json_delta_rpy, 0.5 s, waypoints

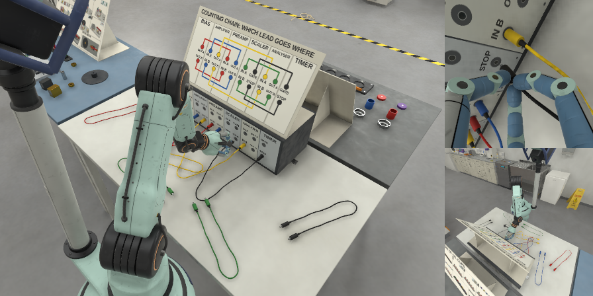R 510 187 65, 75 -9 -66, -65 8 -75, 7, tips 0 -20 147, 7 -3 140, -7 -3 140. Base. Camera -130 -355 925, 52 46 -72, 66 -75 0

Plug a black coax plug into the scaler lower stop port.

{"arm": {"position": {"x": 5.3, "y": 1.3, "z": -2.1}, "rotation": {"roll": -0.3, "pitch": -6.0, "yaw": -0.8}, "grip": 0.09, "thumb": {"thumb_x": 0.0, "thumb_y": 0.9, "thumb_z": 0.0}, "index": {"index_x": -17.9, "index_y": -2.6, "index_z": -11.8}, "middle": {"middle_x": 17.6, "middle_y": -2.8, "middle_z": -11.6}}, "base": {"forward": -0.1, "left": 0.0, "turn_left": 0.0}}
